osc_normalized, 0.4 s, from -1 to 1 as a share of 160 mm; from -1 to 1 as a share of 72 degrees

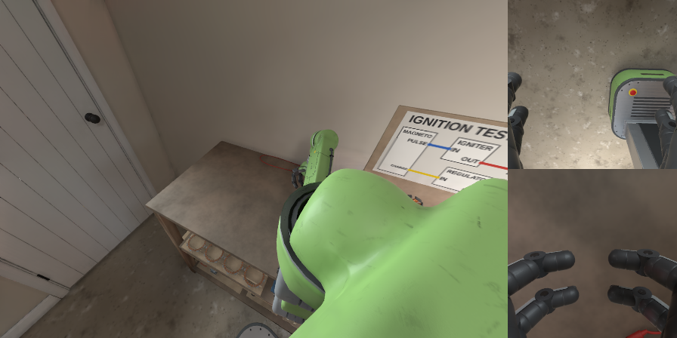R 283 -599 64, 6 16 -98, 92 -40 -1, 27, tips 18 -22 130, 18 21 130, -18 21 130, -18 -21 130. L 430 365 -22, 0 0 -100, 0 -100 0, 126, tips 18 74 147, 18 -74 147, -18 -74 147, -18 74 147. Base. Head -48 42. Camera 88 -63 671, 50 -55 -67, -74 -67 0

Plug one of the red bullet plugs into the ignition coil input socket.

[0.243, -0.444, -0.040, 0.035, -0.037, -0.451, 0.58, 0.000, 0.000, 0.000, 0.000, 0.000, 0.000, 0.000, 0.000, 0.000, 0.000, 0.000, 0.000, 0.001, -0.004, 0.001, 0.000, 0.000, 0.000, -1.00, 0.000, 0.000, 0.000, 0.000, 0.000, 0.000, 0.000, 0.000, 0.000, 0.000, 0.000, 0.000, 0.000, 0.000, 0.000, 0.000, 0.000]
